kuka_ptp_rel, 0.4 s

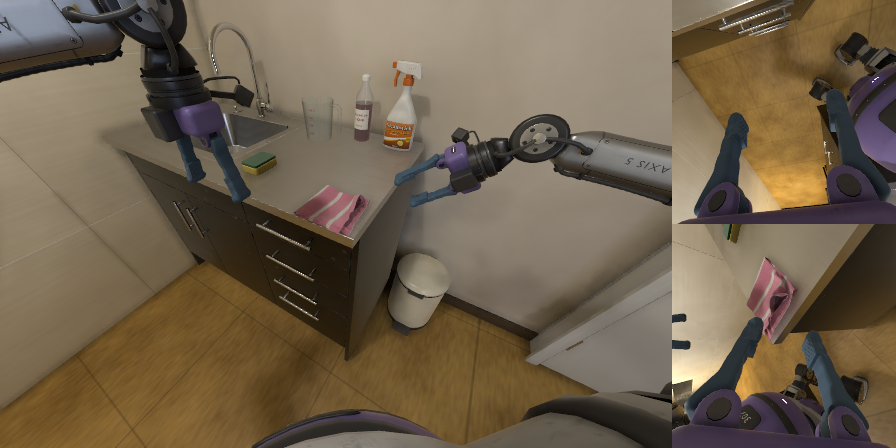R joints 102 82 -99 119 -67 44 55, 477 -275 999, 46 64 -62, -23 -59 -78, 51. L joints 113 24 -91 89 -69 98 21, 479 90 1069, 1 -1 -100, -71 -70 0, 98. Torso joints 166. Camera 121 -20 1263, 72 -19 -66, -25 -97 0

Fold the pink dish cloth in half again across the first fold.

R: PTP_REL {A1 -4.89, A2 -2.68, A3 -4.47, A4 8.13, A5 -31.33, A6 -18.22, A7 39.44}
R: GRIP(46.2)
L: PTP_REL {A1 0.03, A2 0.05, A3 0.02, A4 -0.03, A5 0.01, A6 0.05, A7 -0.07}
